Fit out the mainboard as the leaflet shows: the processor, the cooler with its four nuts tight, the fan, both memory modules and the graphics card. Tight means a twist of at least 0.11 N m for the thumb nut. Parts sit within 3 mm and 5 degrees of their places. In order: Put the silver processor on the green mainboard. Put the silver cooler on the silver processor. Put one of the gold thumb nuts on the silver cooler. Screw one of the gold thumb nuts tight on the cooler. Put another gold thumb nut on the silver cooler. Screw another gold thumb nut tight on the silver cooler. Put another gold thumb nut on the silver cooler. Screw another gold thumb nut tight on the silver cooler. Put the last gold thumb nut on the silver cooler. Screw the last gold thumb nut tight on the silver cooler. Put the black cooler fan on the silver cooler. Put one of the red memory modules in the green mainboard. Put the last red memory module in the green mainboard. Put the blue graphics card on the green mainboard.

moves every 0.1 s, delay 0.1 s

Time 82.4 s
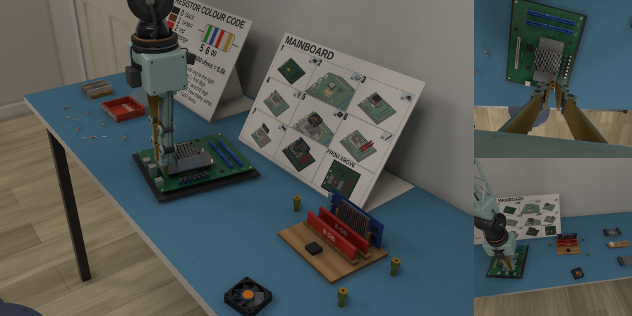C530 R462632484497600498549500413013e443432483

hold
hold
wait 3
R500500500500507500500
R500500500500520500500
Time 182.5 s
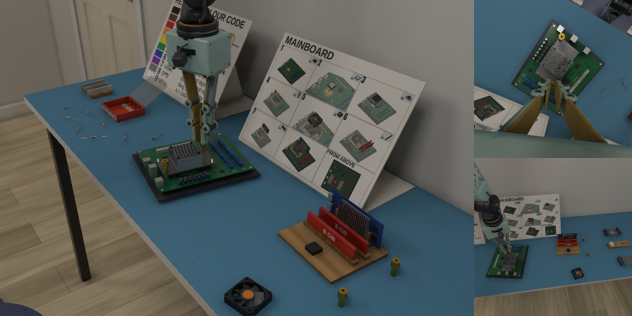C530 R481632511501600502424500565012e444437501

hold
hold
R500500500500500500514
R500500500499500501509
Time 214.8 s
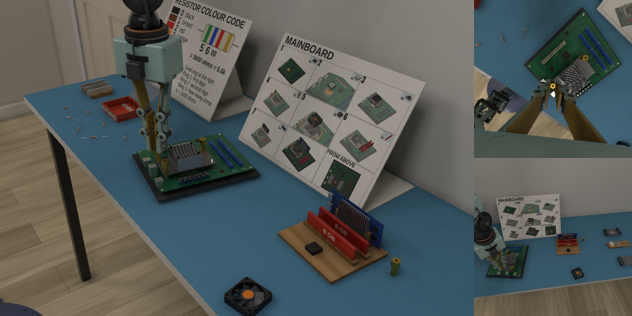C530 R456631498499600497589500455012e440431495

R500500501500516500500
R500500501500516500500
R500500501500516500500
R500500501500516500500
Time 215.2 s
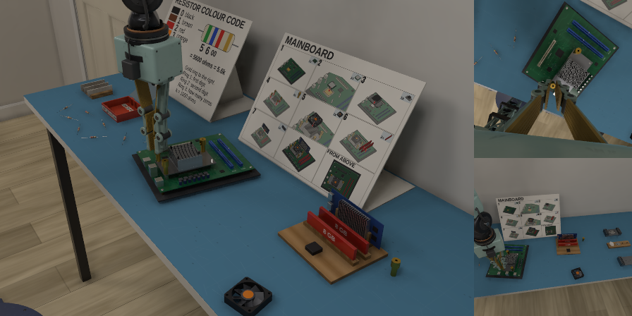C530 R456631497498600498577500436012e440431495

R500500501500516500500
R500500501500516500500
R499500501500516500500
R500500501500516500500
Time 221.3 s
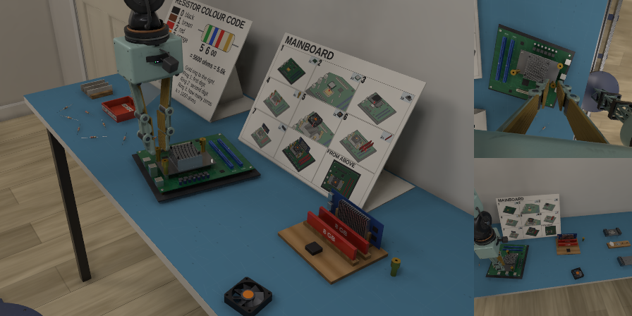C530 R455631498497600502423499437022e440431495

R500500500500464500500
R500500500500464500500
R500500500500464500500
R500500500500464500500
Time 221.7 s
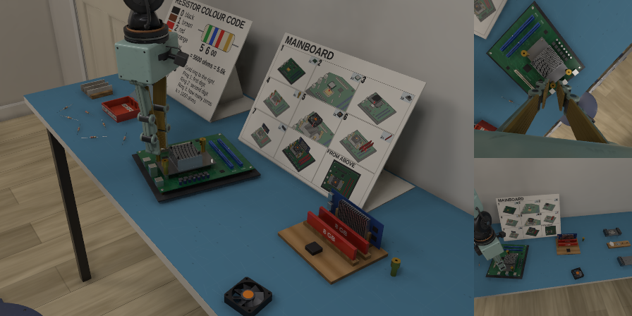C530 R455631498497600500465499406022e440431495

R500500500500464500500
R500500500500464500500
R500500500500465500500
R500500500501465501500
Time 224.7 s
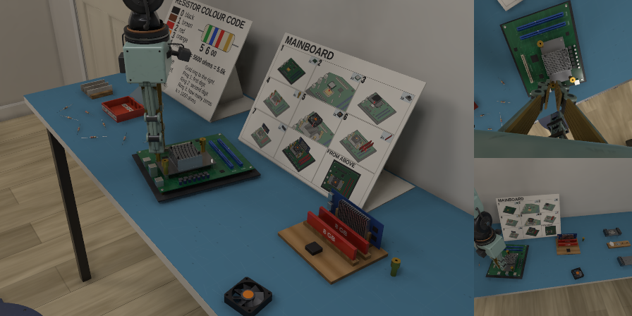C530 R455631497497600500494499400012e440431495

R500500500500536500500
R500500500499536500500
R500500500499535500500
R500500500499535500500
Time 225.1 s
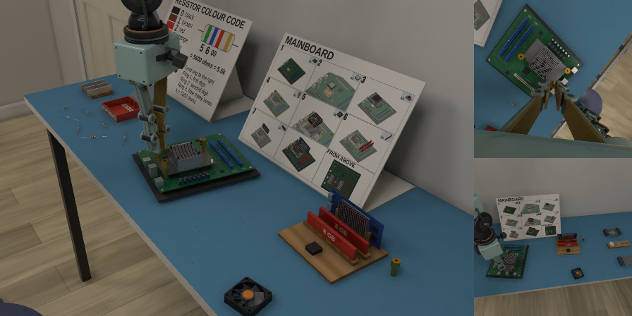C530 R455631498497600501445499416012e440431494

R500500500500536500500
R500500500500536500500
R500500500500536500500
R500500500500535500500
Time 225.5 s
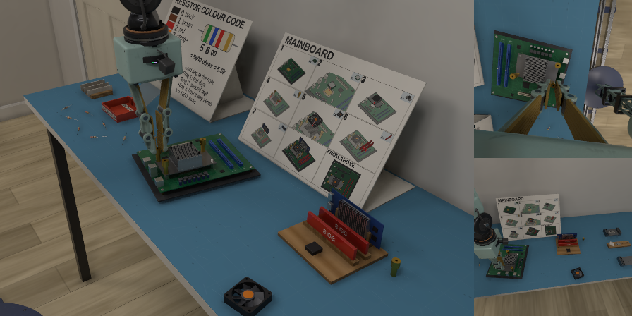C530 R455631498498600503410499456012e440431494

R500500500500536501500
R500500500499536501500
R500500500499536501500
R500500500499536500500
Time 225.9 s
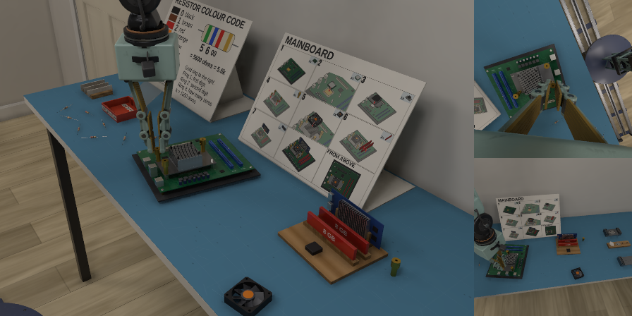C530 R455631499499600504400499507012e440431494

R500500500500536500500
R500500500500536500500
R500500500499536500500
R500500500499536500500
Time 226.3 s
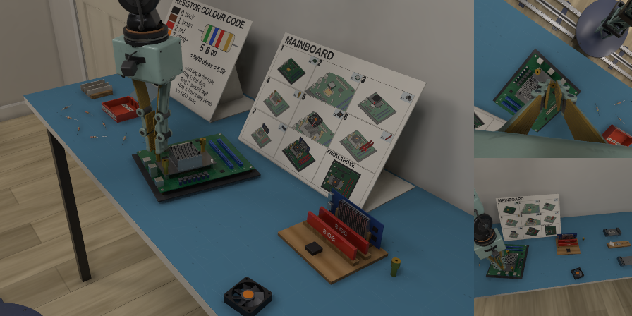C530 R455631499501600504417499556012e440431494

R500500500499536500500
R500500500499528500500
R500500500499514500500
hold
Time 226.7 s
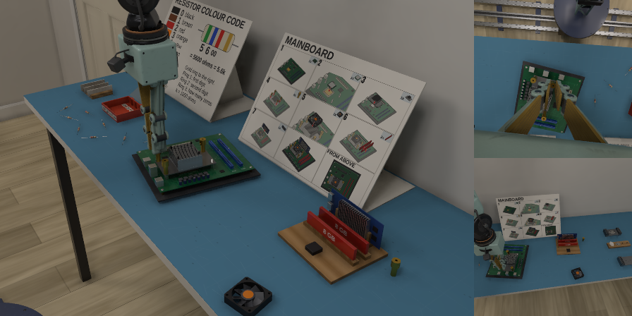C530 R456631499502600503450499586012e440431494

hold
hold
R500500500500500500514
R500500500500500500509
hold
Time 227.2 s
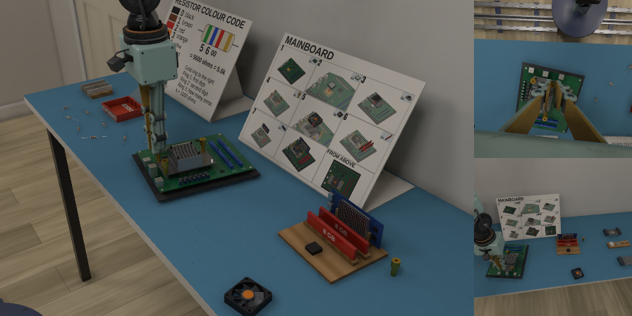C530 R456631499502600503451499587012e440431494

hold
hold
hold
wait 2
R500500500500492500500
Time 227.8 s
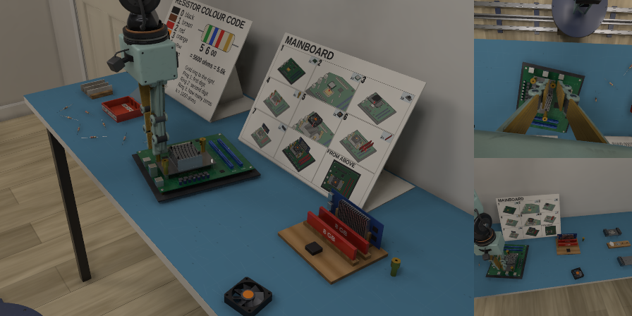C530 R456631499502600503450499587022e440431494

R500500500500478500500
R500500500500468500500
R500500500500464500500
R500500500501464500500
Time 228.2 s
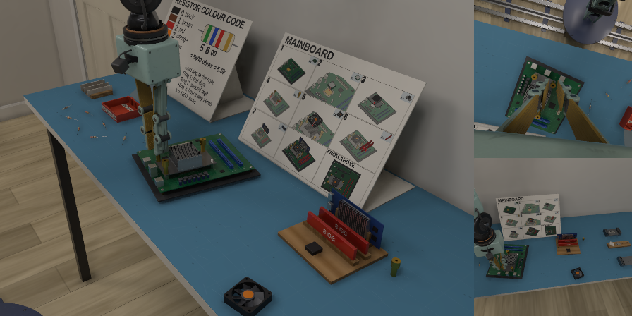C530 R455631499501600503429499571022e440431494

R500500500501464500500
R500500500501464500500
R500500500500464500500
R500500500500464500500
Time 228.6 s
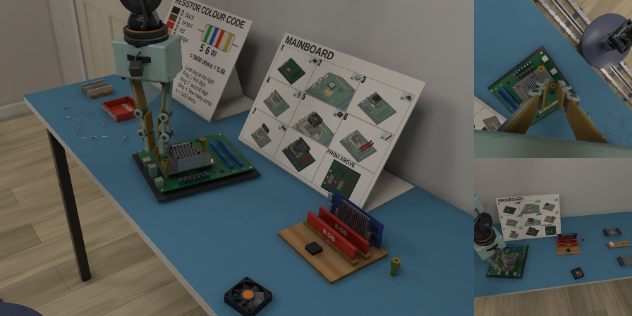C530 R455631499500600503403499525022e440431494

R500500500500464500500
R500500500500464500500
R499500500501464500500
R499500500501464501500
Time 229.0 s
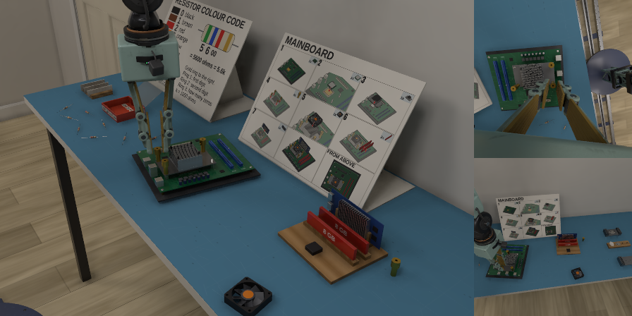C530 R455631498498600503404499473022e440431495

R500500499500464501500
R500500500500464500500
R500500500500464500500
R500500500500464500500
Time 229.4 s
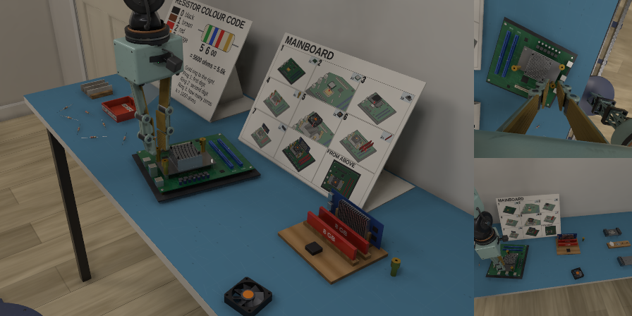C530 R455631498496600501431499428022e440431495

R500501500500465500500
R500500500501464500500
R500500500501464500500
R500500500500464500500
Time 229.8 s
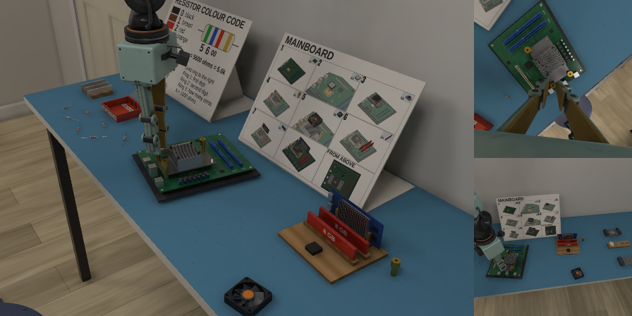C530 R455631498496600500476499403022e440432495

R500500500500464500500
R500500500500464500500
R500500500500464500500
R500500500500475500500
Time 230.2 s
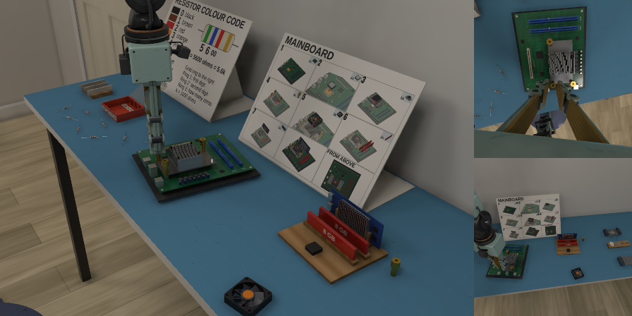C530 R455631497497600498529499404022e440432495

R500500500500489500500
hold
hold
hold
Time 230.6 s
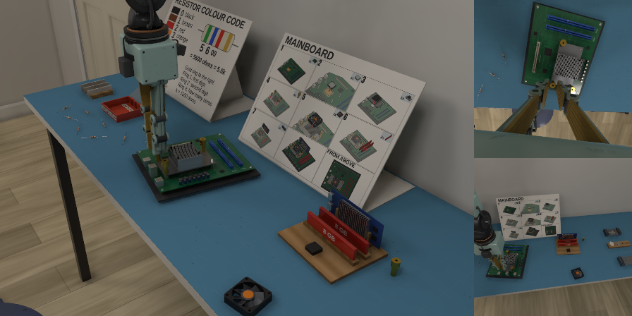C530 R456631497497600497550499413022e440432495

R500500500500500500478
hold
hold
hold
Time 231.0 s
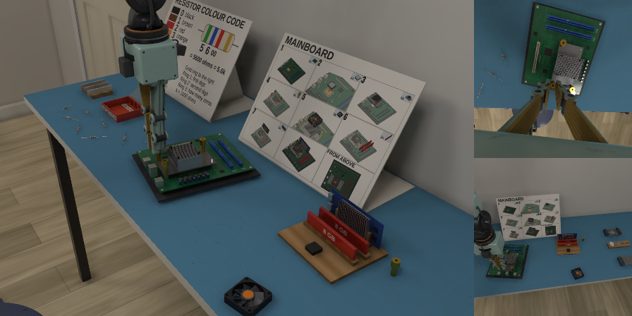C530 R456631497497600497550499413013e440432495

hold
hold
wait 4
R500499500500505500500
R500499500500518500500
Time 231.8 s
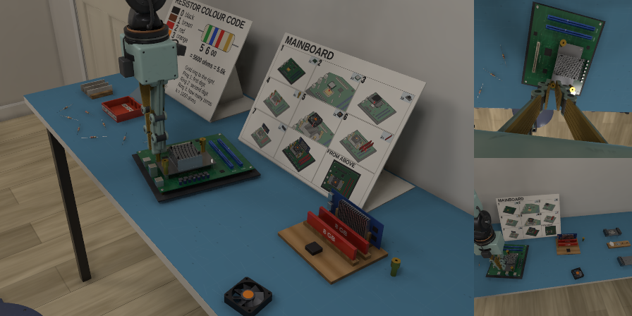C530 R456631497497600497549499413012e440432495

R500499500500530500500
R500499500500535500500
R500499500500536500500
R500499500500536500500
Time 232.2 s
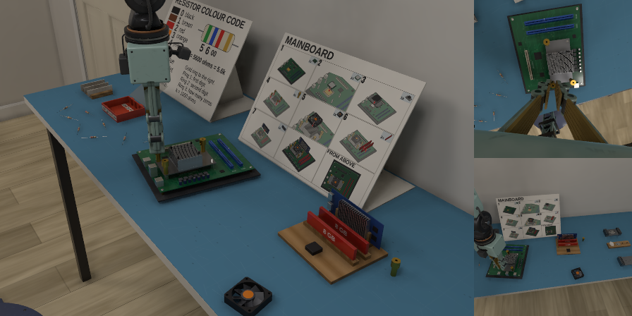C530 R455631497496600499509499400012e440432495

R500499500500536500500
R500499500500536500500
R500499500500536500500
R500499500500535500500
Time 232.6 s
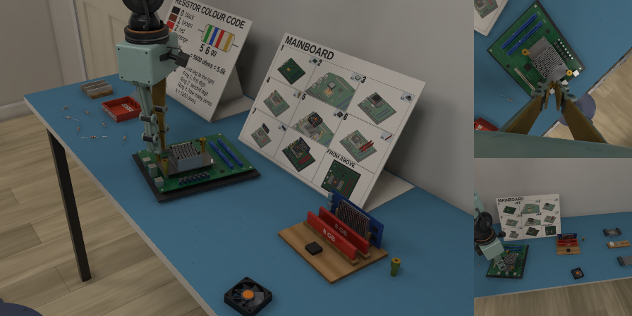C530 R455631498496600501457499410012e440432495

R500499500500535500500
R500499500500536500500
R500499500499536500500
R500499500499535500500
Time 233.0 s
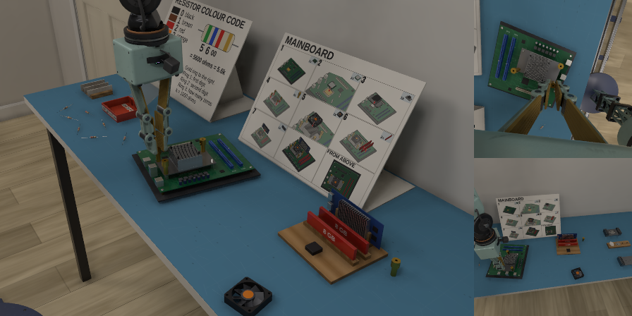C530 R455631498497600503417499444012e440432494

R500499500499535500500
R500499500500536500500
R500499500500536500500
R500499500500536500500
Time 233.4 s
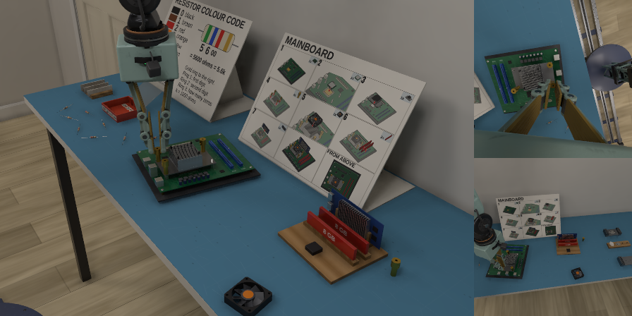C530 R455632499499600504400499493012e440432494

R500499500500536501500
R500499500500536501500
R500499500499536500500
R500499500499535500500
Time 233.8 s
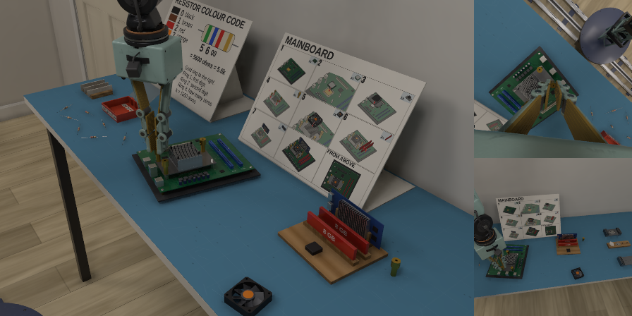C530 R455632499500600504410498544012e440432494

R500499500499536500500
R500499500499536501500
R500499500499529501500
R500499500500515501500
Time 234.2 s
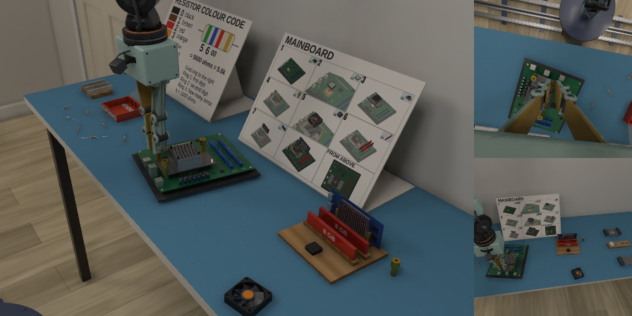C530 R456632499502600503444499583012e440432494

R500499500500505500500
hold
hold
R500500500500500500515
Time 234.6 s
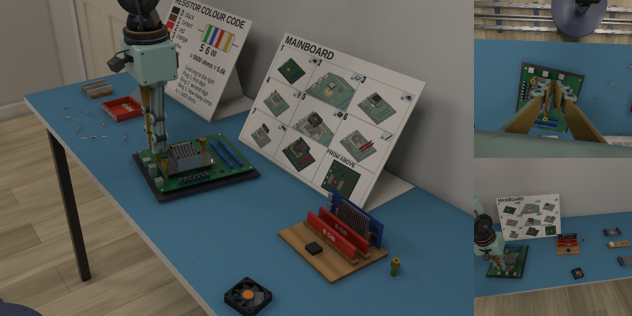C530 R456632499502600503451498587012e440432494

R500500500500500500509
hold
hold
hold
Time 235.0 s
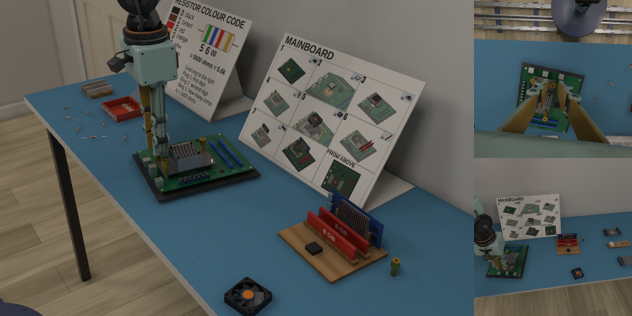C530 R456632499502600503451498587028e440432494

hold
hold
hold
hold
R500500500500493500500
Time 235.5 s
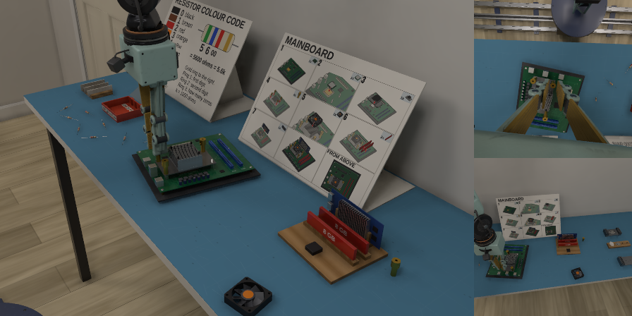C530 R456632499502600503451498587022e440432494

R500500500500479500500
R500500500500468500500
R500500500500464500500
R500500500500464500500
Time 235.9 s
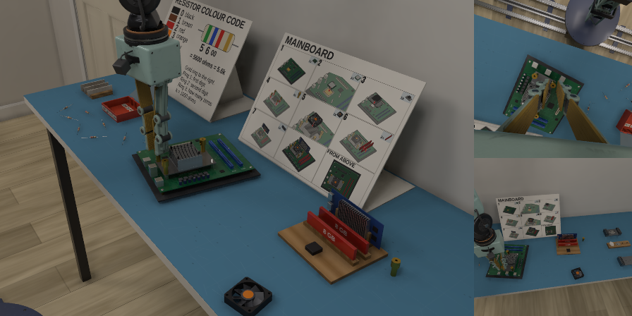C530 R456631499501600503426499567022e440432494

R499500500501464500500
R499500500501464500500
R500500500501464500500
R500500500500464500500
